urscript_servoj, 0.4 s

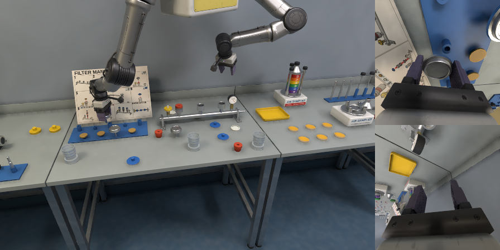R joints -57 23 -38 135 -42 -92 123, -10 -209 280, 9 -41 -91, 98 21 0, 53. L joints 3 22 -18 70 24 -68 44, 377 342 72, 0 1 -100, -58 81 1, 57. Torso joints 683. Base. Camera -786 846 732, 61 -59 -52, -70 -71 -1
servoj([-1.0018, 0.3995, -0.6656, 2.3645, -0.7390, -1.6045, 2.1540]) # right
rq_move(110) # right
servoj([0.0519, 0.3925, -0.3056, 1.2219, 0.4139, -1.1853, 0.7628]) # left
rq_move(100) # left
set_torso([0.683])
set_base([0.000, 0.000, 0.0000])

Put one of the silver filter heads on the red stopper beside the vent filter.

servoj([-0.0645, 0.4283, -0.2877, 1.5388, 0.3933, -1.3628, 0.8720]) # left
rq_move(127) # left
